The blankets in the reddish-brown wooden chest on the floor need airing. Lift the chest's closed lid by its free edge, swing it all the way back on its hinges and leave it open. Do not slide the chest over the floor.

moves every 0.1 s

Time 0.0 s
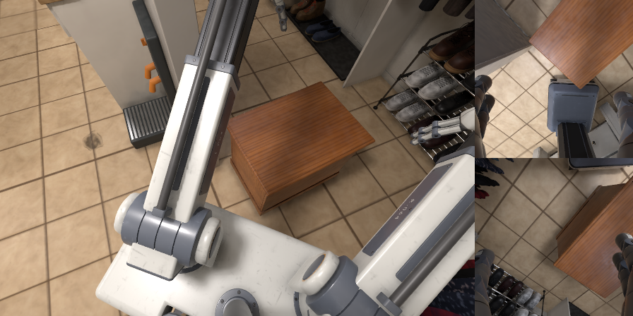C563 R632630324500600500407500537126t500425646i512574647m488574647e616576306 L514603409500600500593500462126t500575645i512426647m488426647e507551387

R500499499 L499499499
R499501499 L500501499
R499507499e500509500 L500508499e500509500
R499516499e500518500 L500516499e500518500
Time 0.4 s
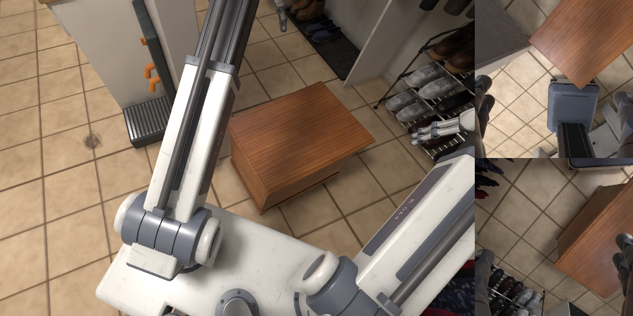C563 R632631324500600500407500537126t500425646i512574647m488574647e616577306 L514605409500600500593500462126t500575645i512426647m488426647e507552387

R500524499e500525500 L499524499e500525500
R500526500e500526500 L499525500e500526500
R500525500e500526500 L499525500e500526500
R499524499e500525500 L500525499e500526500
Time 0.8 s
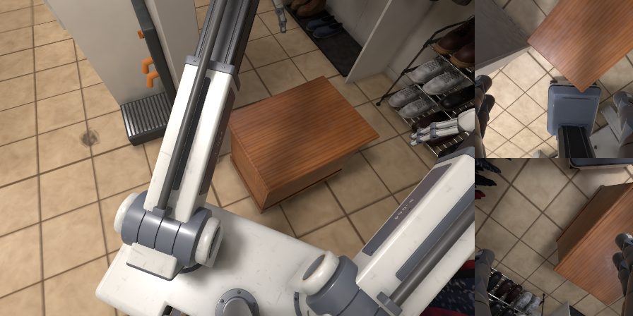C563 R632631325500600500407500537126t500425646i512574647m488574647e616577307 L514605410500600500593500463126t500575645i512426647m488426647e507551388

R499519499e500520499 L500519499e500521499
R500517499e500519500 L500516499e500518500
R500513500e501515500 L499512499e500514500
hold
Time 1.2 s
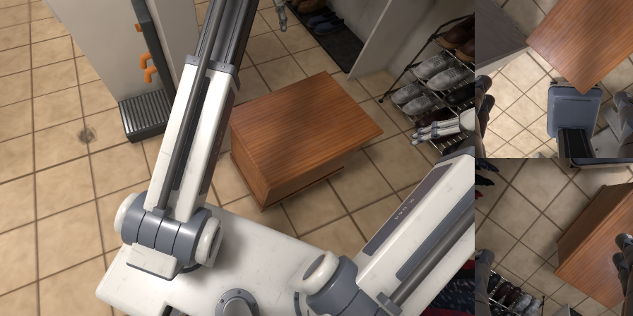C563 R637631324500600500407500536126t500425646i512574647m488574647e622577306 L518604408500600500593500463126t500575645i512426647m488426647e512552386

hold
hold
hold
hold
L501500498
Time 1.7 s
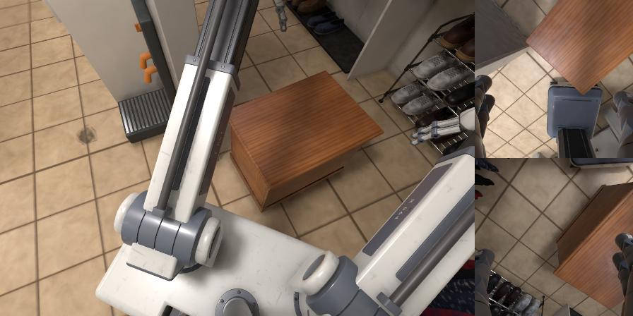C563 R637631324500600500407500536126t500425646i512574647m488574647e622577306 L518604409500600500593500463126t500575645i512426647m488426647e512552386

L506507494501501501500
R500500499 L512515489502502503500
R501500499 L520525482502503505500
R503499500 L525531478503504507500
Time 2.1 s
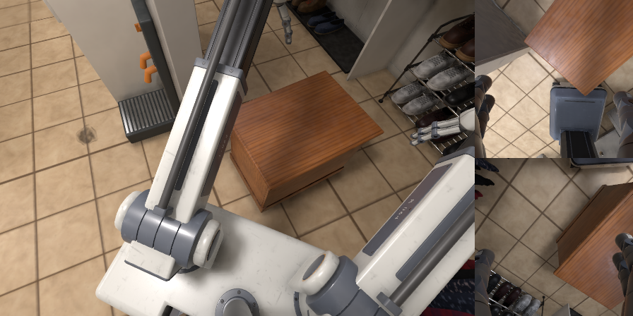C563 R638631324500600500407500536126t500425646i512574647m488574647e622577306 L523609405496600502592504461126t500575645i512426647m488426647e517557382

R505497500500501500500 L529536474504505508500
R506497501 L531538471504505508500
R508496501500501500500 L532540470504506508500
R509496501500501500500 L533540470504506508500t500496500i500504500m500504500
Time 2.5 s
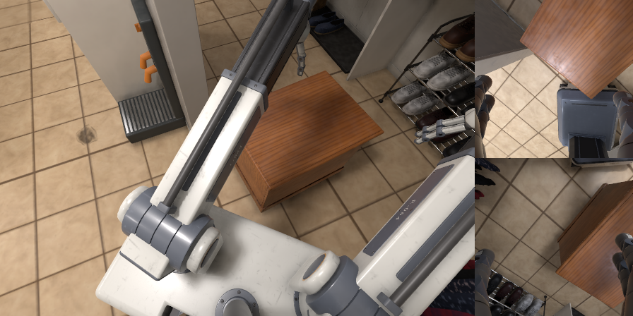C563 R641630325500600500407500537126t500425646i512574647m488574647e624577307 L537627393484598509587518454126t500575645i512426647m488426647e532572368

R510495501500502500500 L532540470504506508500t500494502i500505502m500505502
R510495501 L532540470505506507500t500497500i500503500m500503500
R511495501501502499500 L531541470505506507500t500496499i500504499m500504499
R511495500 L531541470505506507500t500494499i500507499m500507499
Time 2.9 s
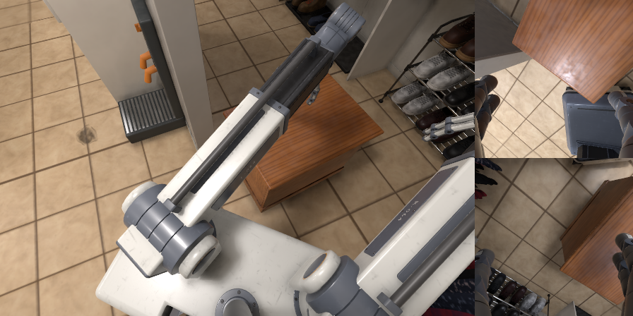C563 R645628326500600501408500540126t500425646i512574647m488574647e628575308 L550644381474595517580531449119t500569646i512433647m488433647e547587354

R511495500500502500500 L531541470505506508500t500495501i500501500m500501500
R511495501 L530541470505506508500t500491502i500506502m500506502
R511496501500501500500 L530541469505506507500t500496500i500507500m500507500
R510496500500501500500 L529541469505506507500t500493498i500510499m500510499
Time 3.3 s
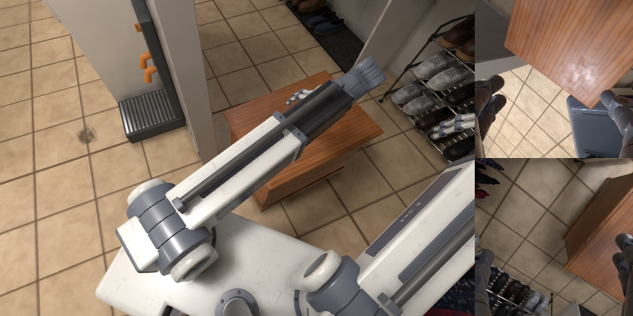C563 R650627326500600500409500541126t500425646i512574647m488574647e633574309 L562661369465590526572543445103t500561647i512441648m488441648e562604340

R508496500 L529542470505507507500t500494499i500508499m500508499
R506496500500501499500 L528543470505507507500t500493499i500510499m500510499
R504497500500501499500 L528544470506507507500t500494500i500510500m500510500
R503498500 L527544471506507507500t500494500i500507500m500507500
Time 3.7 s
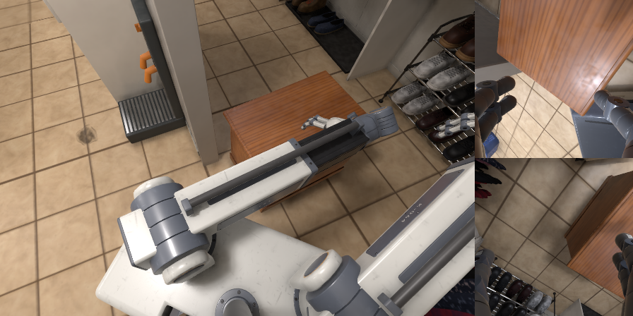C563 R652626326500600500409500542126t500425646i512574647m488574647e635573310 L573679358459583536561555443083t500553646i512452647m488452647e575621325

L527546472506507507500t500493500i500505500m500505500
L525547473507507507500t500492500i500504500m500504500
L524548475508508508500t500498500i500505500m500505500
L523549478508508508500t500501500i500502500m500502500
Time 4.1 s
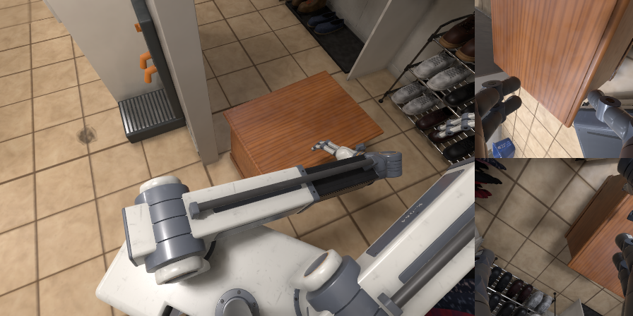C563 R653626326500600500409500542126t500425646i512574647m488574647e635573310 L584698348454574549547567443072t500546646i512457647m488457647e588642311

L521552483508508508500t500499500
L518554488509508508500t500496500i500504500m500504500
L512550496509508508500t500487499i500510499m500510499
L507542503508507507500t500499500i500499500m500499500
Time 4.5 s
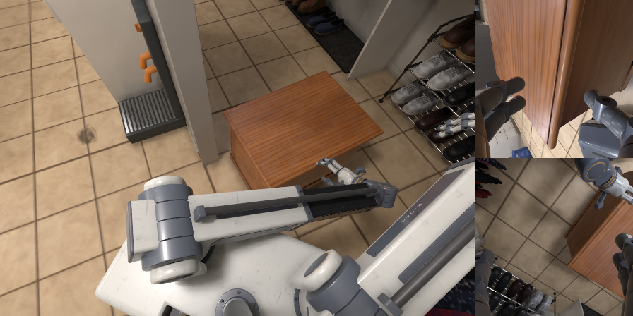C563 R653626327500600500409500542126t500425646i512574647m488574647e635573310 L590719345452561562532579448060t500540645i512463646m488463646e598667301

L502531506506505505500t500502500
L500522506505504504500
L499511504
hold
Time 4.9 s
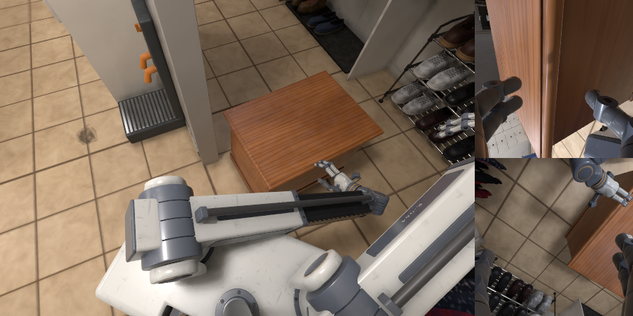C563 R653626326500600500409500542126t500425646i512574647m488574647e635573310 L590727347452555568526583451069t500544646i512457647m488457647e599680300

hold
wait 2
R499498499
R498497499 L499497500
hold
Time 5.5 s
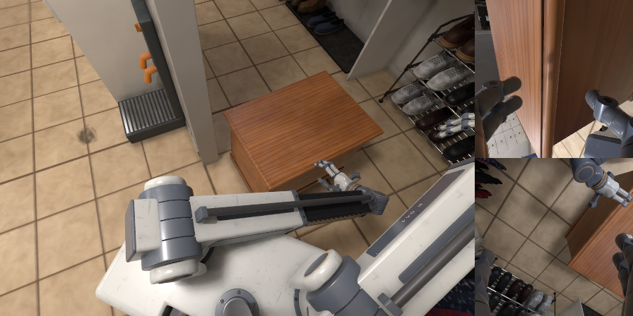C563 R653626326500600500409500542126t500425646i512574647m488574647e635573310 L590727347452556568526583451069t500544646i512457647m488457647e599680300

hold
hold
L496501504
L493503510t500497500i500503500m500503500
L489505515t500495500
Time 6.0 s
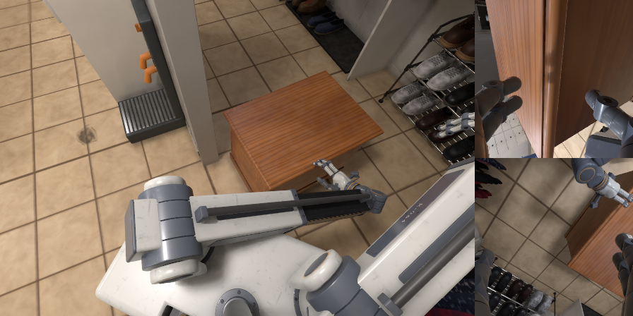C563 R652626326500600500409500542126t500425646i512574647m488574647e635573310 L589727348452556568526583451069t500544646i512457647m488457647e598680302

L488506516t500497500i500503500m500503500
L487506516i500501500m500501500
L489505515t500493499i500506499m500506499
L491504512t500497500i500503500m500503500
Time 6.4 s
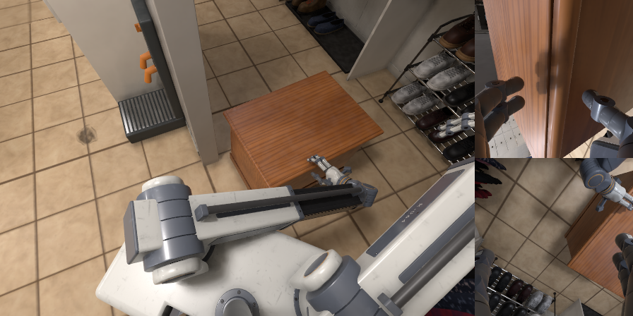C563 R652626326500600500409500542126t500425646i512574647m488574647e635573310 L584730355452556568526583451061t500539645i512461646m488461646e594683307

L494502508t500490500i500511500m500511500
L497500504t500489500i500512500m500512500
Lt500489500i500512500m500512500
Lt500493498i500505499m500505499
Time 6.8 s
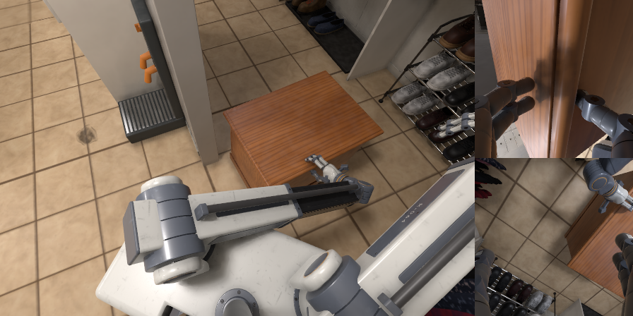C563 R653626326500600500409500542126t500425646i512574647m488574647e635573310 L583731358452556568526583451037t500527645i512473646m488473646e592683309

Lt500486495i500510497m500510497
Lt500479492i500514495m500514495
L499495500t500485496i500510498m500509498
L499489500499501499500t500485495i500511497m500509498
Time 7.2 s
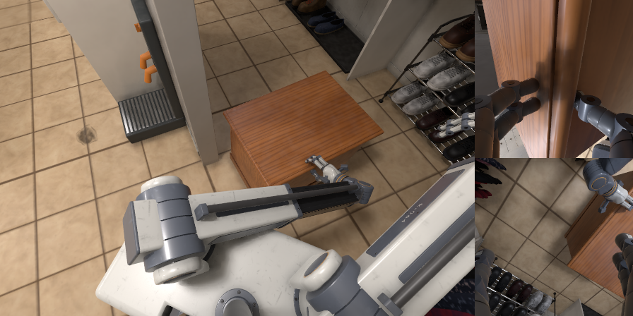C563 R652626326500600500409500542126t500425646i512574647m488574647e635573310 L583731358452555568526583451028t500524644i512477645m488479645e592684309

L499480500498501498500i500510498m500508499
L498470501498501497500t500485495i500506499m500504500
L498458502497502497500t500486496i500504500m500502500
L496449504497503496500t500487497i500501500m500501500
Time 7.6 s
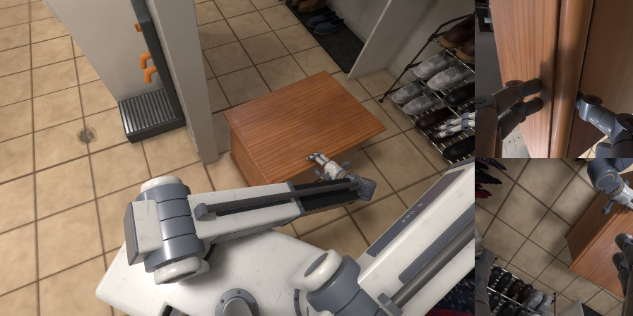C563 R652626326500600500409500542126t500425646i512574647m488574647e635572310 L583724358454557568527582449027t500525645i512481645m488481645e590674309

L494443508497503495500t500489497i500499500m500499500
L492440511496503495500t500491498i500497501
L489442516496504495500t500498500i500496502m500495502
L487442520496504495500
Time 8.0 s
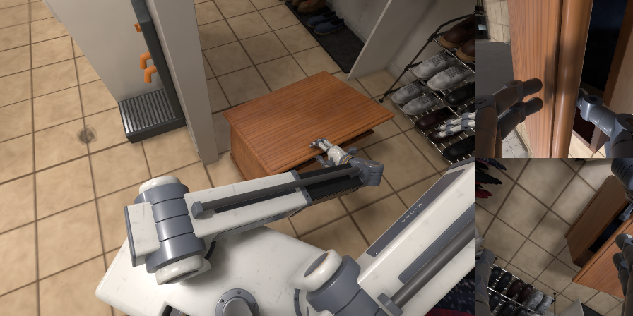C563 R652626326500600500409500542126t500425646i512574647m488574647e635572310 L581704361460563567530578444031t500528646i512479646m488481645e582653312

L485443522497503495500t500493499m500497501
L484443525497503495500t500487498i500499500
L482445528497503495500t500485498
L481446531497504495500t500483497
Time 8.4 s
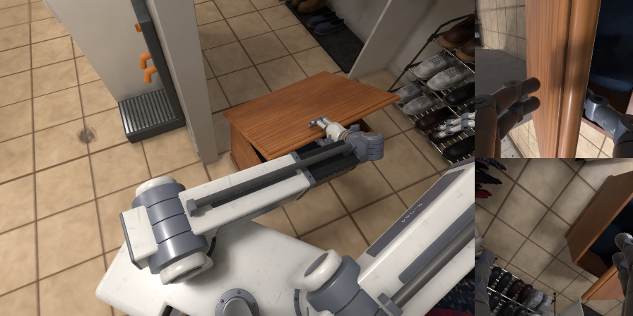C563 R652626326500600500409500542126t500425646i512574647m488574647e635573310 L576683369468569565532573439040t500535647i512477647m488477647e573632319

L480448534497504495500t500481496
L478451537497503494500t500480496
L477454540498503494500t500480495
L476456541498503495500t500480495
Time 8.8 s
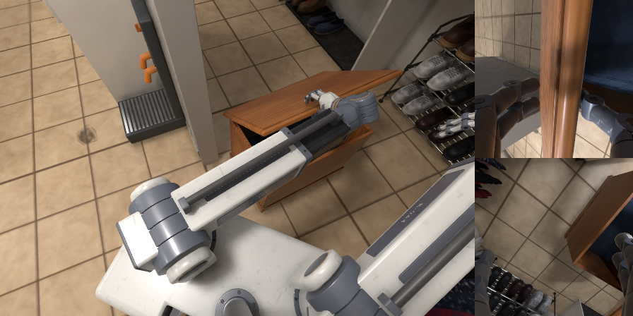C563 R652626326500600500409500542126t500425646i512574647m488574647e635573310 L568662384478575563535566434034t500528646i512477647m488477647e561614331

L476459543498503495500t500482495
L475462545498503495500t500484495
L474465547498503494500
L473468549498503494500t500489496
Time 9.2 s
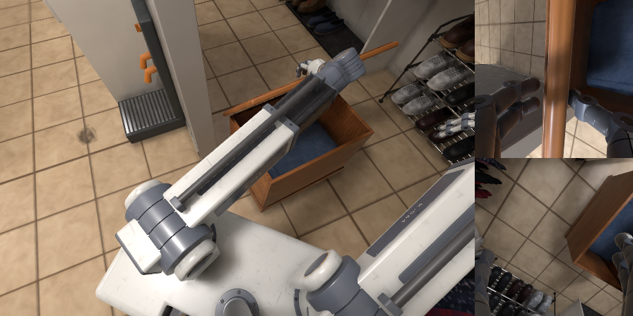C563 R652626326500600500409500542126t500425646i512574647m488574647e635573310 L560648400487579560537560430025t500519644i512477647m488477647e550601345

L472471550498503494500t500491497
L472474551497503494500t500494498
R499498500 L471478552497502494500t500496499
L471481553498502494500t500497499
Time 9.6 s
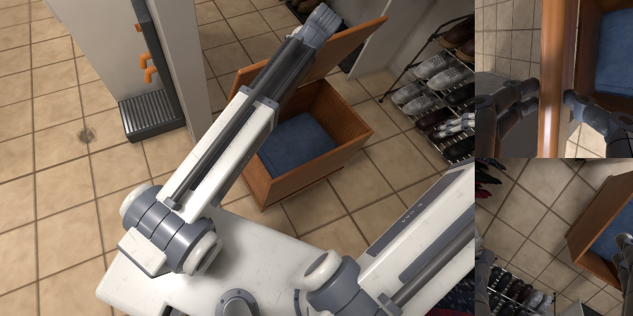C563 R653626326500600500409500542126t500425646i512574647m488574647e635573310 L549638419495582557539554425023t500517644i512477647m488477647e539591364

L470485554498503494500t500499500
L471488554498503494500t500499500
L472492552498502494500t500501500
L474495548498502494500t500502500
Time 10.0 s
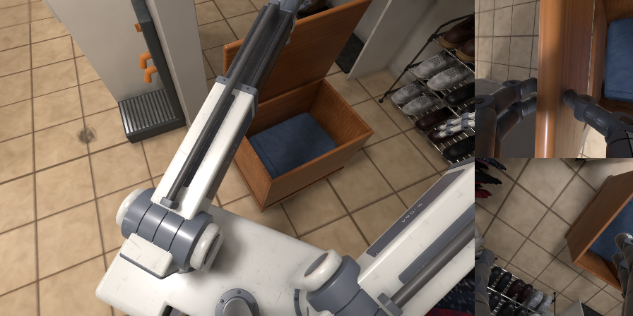C563 R653626326500600500409500542126t500425646i512574647m488574647e635572310 L538633440504584554541548422025t500519644i512476647m488477647e526585384

L477497542498502495500t500502501
L481498535499501496500t500502501
L485499527499501497500t500502501
L489500520499501497500
